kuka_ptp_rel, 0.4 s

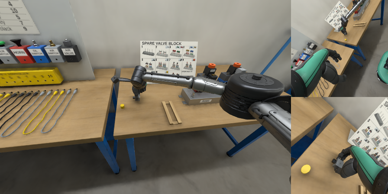R joints 99 20 -96 79 53 -69 72, 652 -22 33, -1 -1 -100, 100 -7 0, 22, tips 16 30 124, 22 67 125, 5 66 125, -10 40 59, -21 40 53. L joints 99 124 -40 134 133 -84 -8, 269 329 302, -1 0 -100, -86 50 1, 55, tips 15 -12 124, 24 -81 125, 6 -82 126, -9 -40 66, -22 -39 59. Torso joints 177. Base. Camera 184 -10 429, 76 -10 -65, -11 -99 2

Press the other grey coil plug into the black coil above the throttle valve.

R: PTP_REL {A1 6.56, A2 12.28, A3 4.75, A4 11.36, A5 10.99, A6 1.01, A7 -18.64}
R: GRIP(6.8)
R: SET_little({little_x -0.3, little_y 0.9, little_z -1.8})
L: PTP_REL {A1 -0.02, A2 -0.11, A3 0.23, A4 -0.15, A5 0.07, A6 -0.14, A7 0.08}
SET_torso({t1 -0.9})
